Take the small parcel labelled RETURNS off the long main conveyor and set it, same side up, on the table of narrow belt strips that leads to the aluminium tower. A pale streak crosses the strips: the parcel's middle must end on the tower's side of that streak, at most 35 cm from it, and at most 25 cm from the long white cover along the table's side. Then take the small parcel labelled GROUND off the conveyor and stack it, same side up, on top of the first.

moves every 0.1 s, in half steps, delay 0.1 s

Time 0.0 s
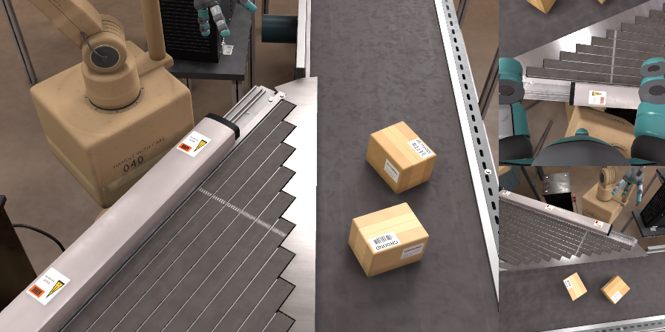C548 R486743597544583466420518442133t500420620i569540620m431540620e356686592

hold
R500504500
R500518500e500518500
R500536500e500536500
R500546500e500546500
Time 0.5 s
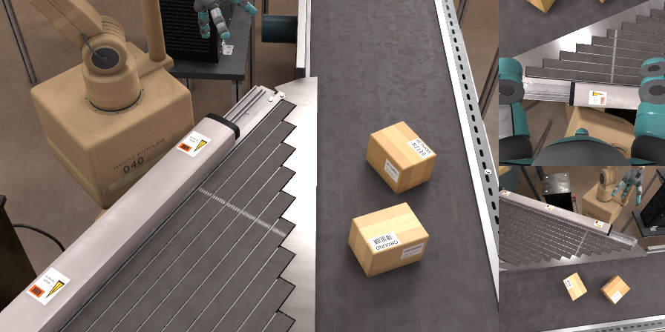C548 R486749597544583466420518442133t500420620i569540620m431540620e356689592

R500544500e500544500
R500538500e500544500
R500524500e498532500
hold
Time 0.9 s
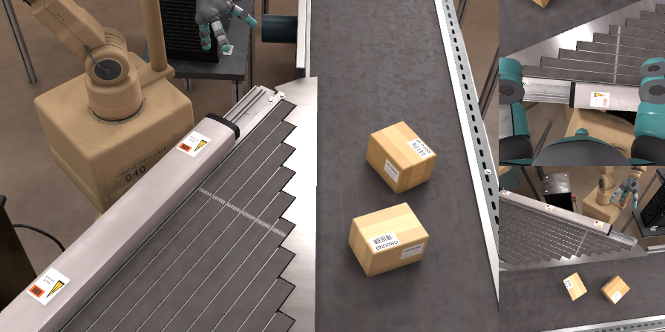C548 R486756597544583466420518442133t500420620i569540620m431540620e356698592

hold
hold
hold
hold
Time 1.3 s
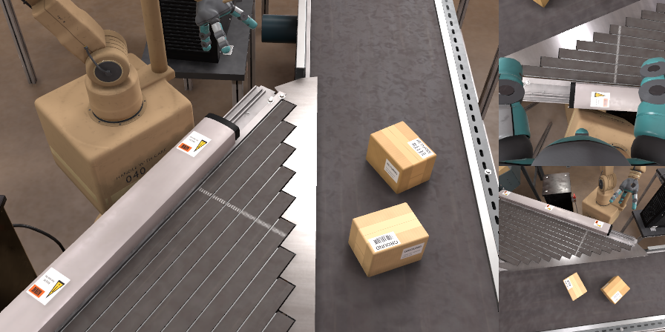C548 R486756597544583466420518442133t500420620i569540620m431540620e356698592

Rt500499499i501501499m499501499
Rt500493496i506504496m494504496
Rt500485490i513508490m487508490
Rt500480485i517510485m483510485
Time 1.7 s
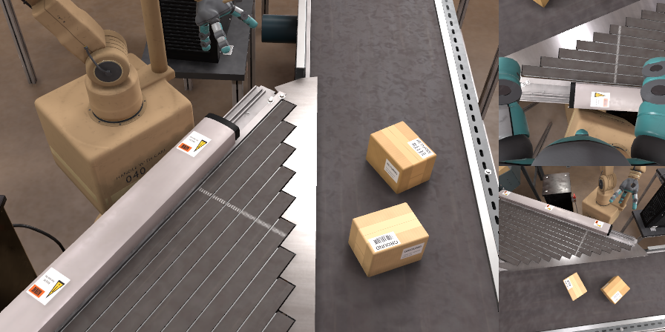C548 R486756597544583466420518442133t500410614i577544615m423544615e356698592

Rt500483486i515509485m485509485
hold
hold
hold
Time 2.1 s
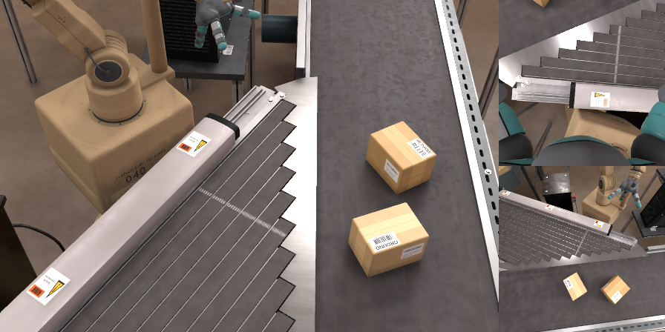C548 R486756597544583466420518442133t500397602i588551604m413550604e356698592

hold
R499500482496502500500t500503502i497498503m503498503
R502500462492504502500t500506506i494496507m506496507
R507500444488504503500t500508508i491495509m509495509
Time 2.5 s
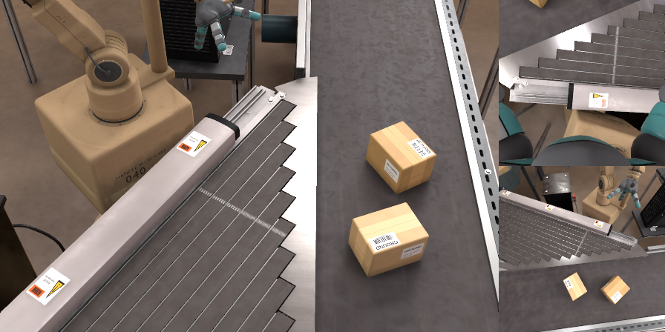C548 R486756591543582462419516443133t500401606i585549607m415549607e356698594

R513498433486504501500t500506505i496498504m504498504
R520496421480506499500t500505504i496498503m504498503
R528494409472506499500t500504503i496498503m503498503
R539494404468504502500m503498503
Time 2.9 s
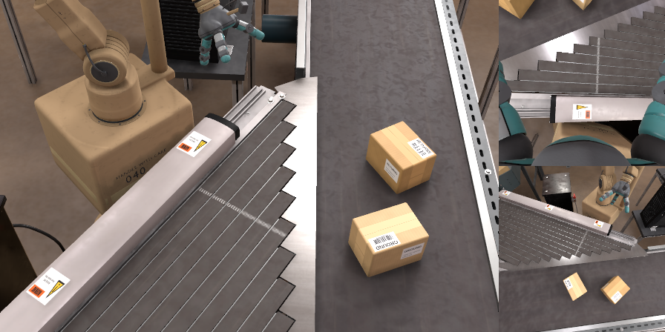C548 R490755576541576450418508444133t500407611i580546612m420546612e361695601

R545494404466502504500t500510506i487492509m514492509
R553494405466500508500t500501501i499500501m502499502
R560498409467500512500t500500501m499501499
R570508416469498516500
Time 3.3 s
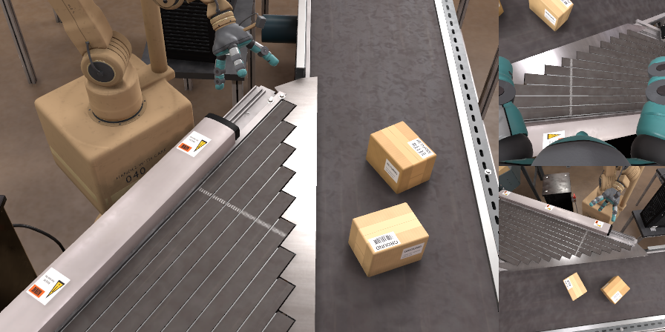C548 R501754555537565433417490444133t500410614i576544615m424544615e379688605

R576520426473494519500m498501498
R583530440479492523500
R588538452483490527500
R594544463487488527500
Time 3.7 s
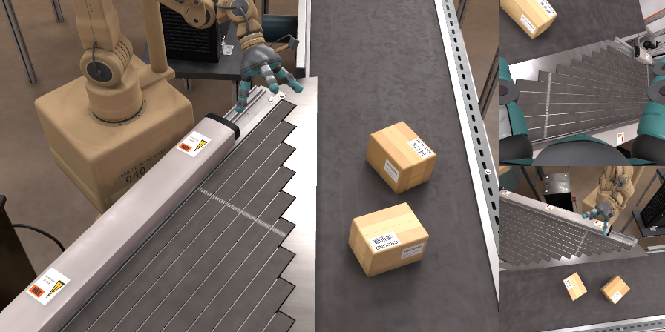C548 R521762540530559425426464443133t500410614i578545614m424544616e406685601

R597544473489486527500
R597542483491486524500
R598542491491484524500
R600542499491482524500
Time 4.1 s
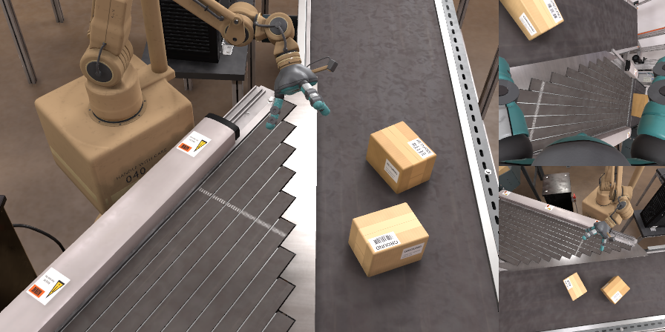C548 R539770537527559424439449440133t500410614i578545614m425544616e432691596

R600544507491482524500
R597544517493482522500
R595542525493480522500
R592542534495478522500
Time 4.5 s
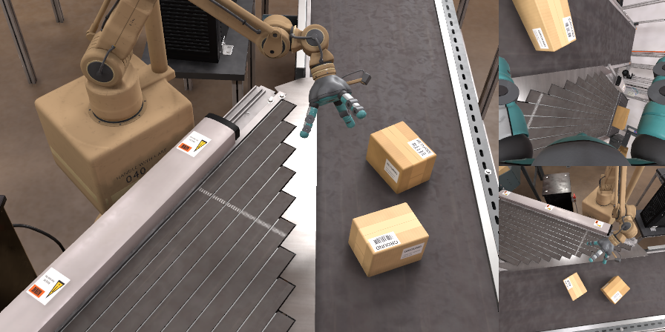C548 R561780540526559424458436436133t500410614i578545614m425544616e452701595

R588544542495478522500
R583546552497478522500
R577548558499478522500
R571546563499476522500
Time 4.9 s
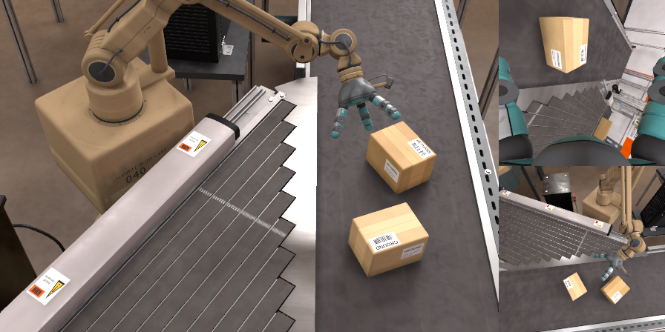C548 R581791552528562427484428433133t500410614i578545614m425544616e467713597

R569546567497474522500
R564544573497474520500
R560544577495474520500
R552538578493474518500
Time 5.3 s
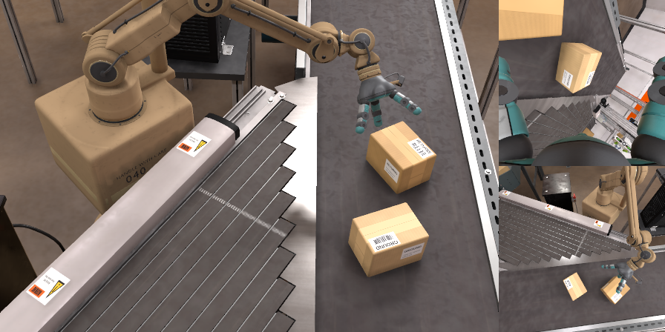C548 R594800566531564430506425434133t500410614i578545614m424544616e477726603

R544534574493476516500
R533528564495478514500
R525522555495480512500
R516516543494484508500
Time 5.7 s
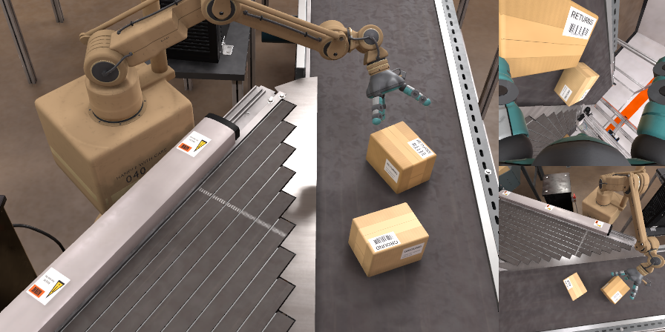C548 R602806580535565432525424440133t500410614i578545614m424544616e482735609

R512510531494488506500
R507504518
hold
R498500500
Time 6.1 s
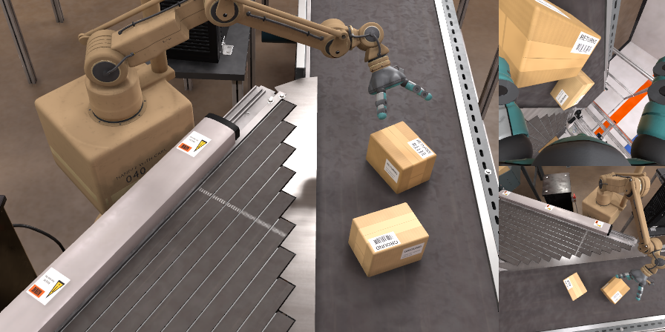C548 R604808584537564432530423444133t500410614i578545614m424544615e483737610

hold
hold
hold
hold
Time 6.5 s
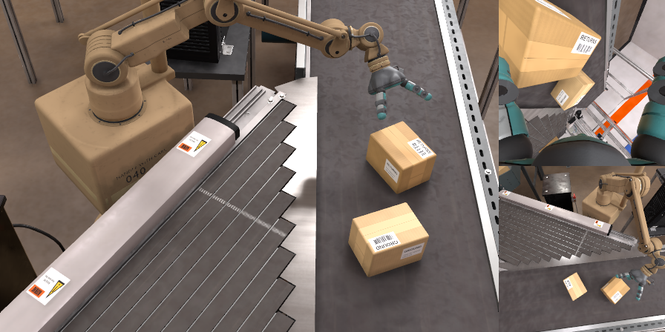C548 R604808584537564433530423444133t500410614i578545614m424544615e483737610

hold
hold
hold
hold
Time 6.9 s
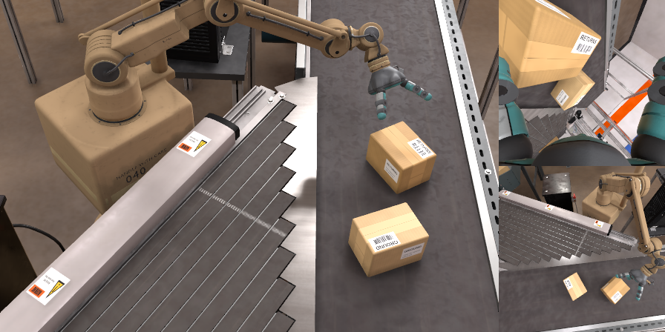C548 R604808584537564433530423443133t500410614i578545614m423544615e483737610

hold
hold
hold
hold
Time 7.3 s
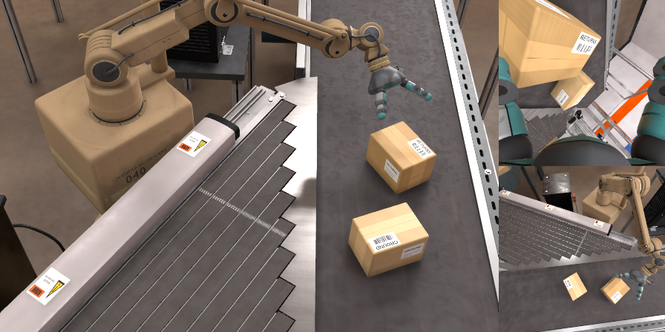C548 R604808584537564433530423443133t500410614i578545614m423544615e483737610

hold
hold
hold
hold
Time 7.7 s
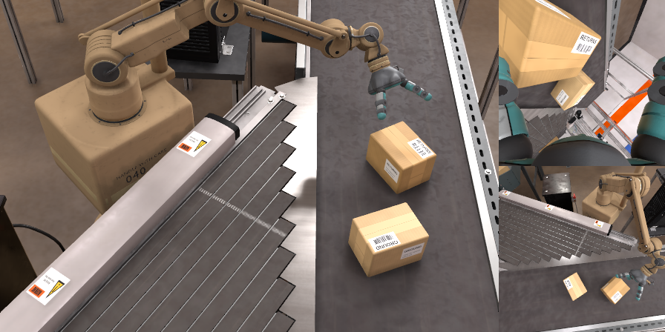C548 R604808584537564433530423443133t500410614i578545614m423544615e483737610

hold
hold
hold
hold
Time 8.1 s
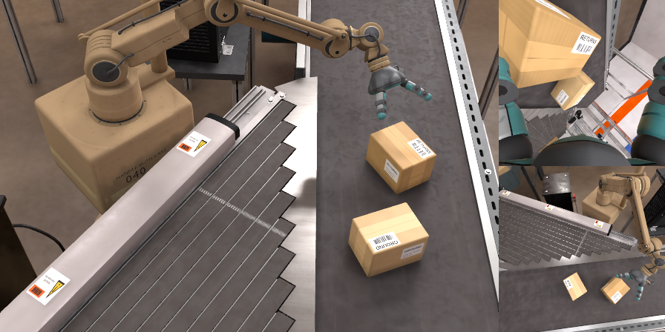C548 R604808584537564433530423443133t500410614i578545614m423544615e483737610

hold
hold
R502518498504500502500
R502538494508500506500
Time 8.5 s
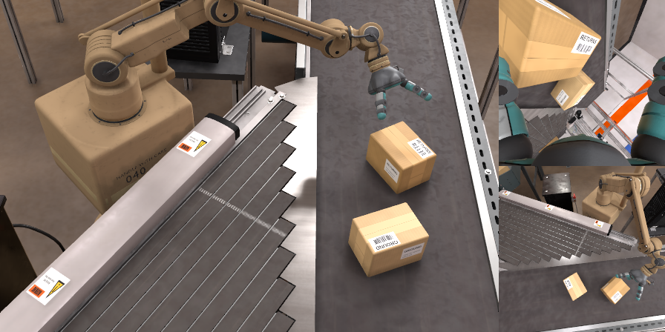C548 R604811584536566434531425442133t500410614i578545614m423544615e484738610

R504556492514500509500
R504564492519500511500
R504566492521500511500
R502562492521500511500
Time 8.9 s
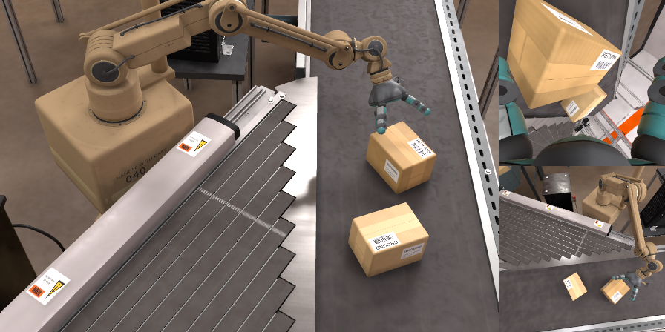C548 R605825582530576443536436433133t500410614i578545614m423544615e487745608

R502554492514500507500
R502546494510500506500
R502534496
R500524498
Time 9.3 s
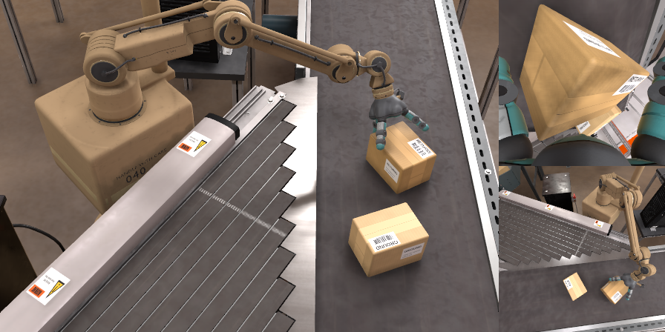C548 R605834581528581448538441429133t500410614i578545614m423544615e489753605

R498512498
hold
hold
hold
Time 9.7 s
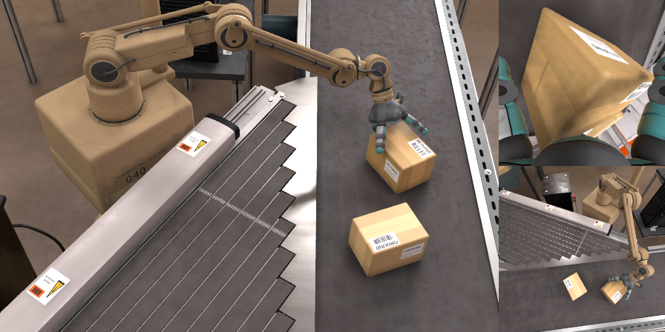C548 R605835581528581448538441429133t500410614i578545614m423544615e490753605

hold
hold
hold
hold
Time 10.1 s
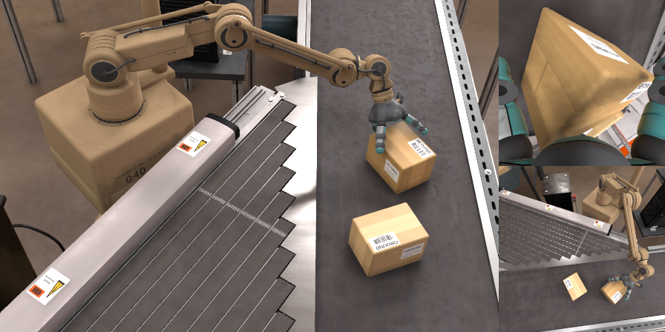C548 R605835581528581448538441429133t500410614i578545614m423544615e490753605

hold
R500498500
hold
hold
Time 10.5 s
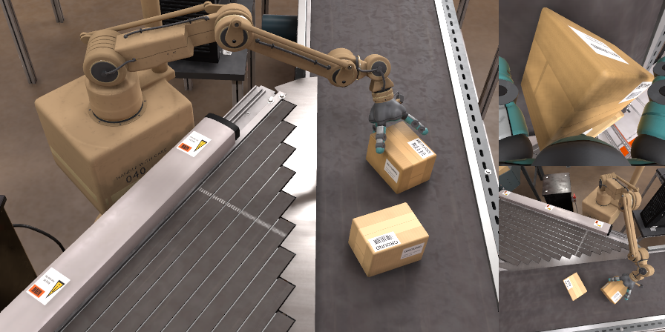C548 R605835581528581448538441429133t500410614i578545614m423544615e490754605

hold
hold
hold
hold
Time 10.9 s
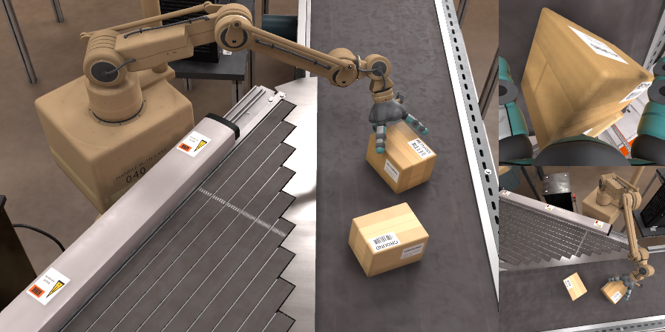C548 R605835581528581448538441429133t500410614i578545614m423544615e490754605

hold
hold
hold
R498498502500498498500t500505503i496498503m510494505
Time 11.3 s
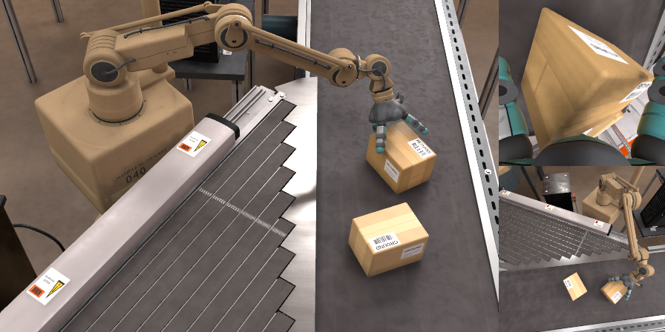C548 R605835581528581448538441429133t500410614i578545614m423544615e490754605

Rt500509505i493496505m513492505
R498498502t500511505i491495506m515491504
Rt500512503i490494504m506497501
Rt500511501i489494502m497502499
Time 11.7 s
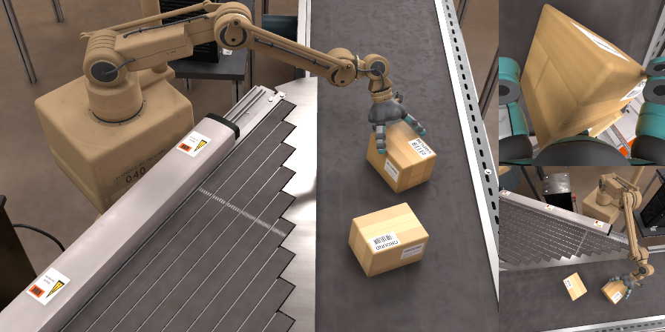C548 R605835581529581448538441429133t500421619i571541618m435538620e489752605

Rt500511500i501500500
Rt500510500i502501500
Rt500503501i491495504m510494503
Rt500510502i476486505m523487504
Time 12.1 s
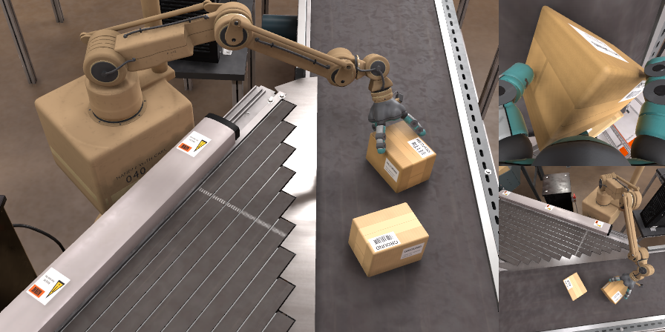C548 R605835582529581448539441429131t500433620i570541619m431540620e489753606

Rt500517502i466480504m533481503
Rt500520501i464479502m535480501
hold
R498500500498500500500i465480502
